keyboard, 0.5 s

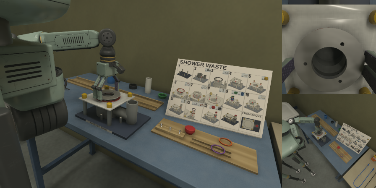R -130 292 696, 0 100 0, -52 0 -85, 112. Base. Camera 1252, 3 37 93, 100 -7 0

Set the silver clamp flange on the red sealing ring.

> f10 x9
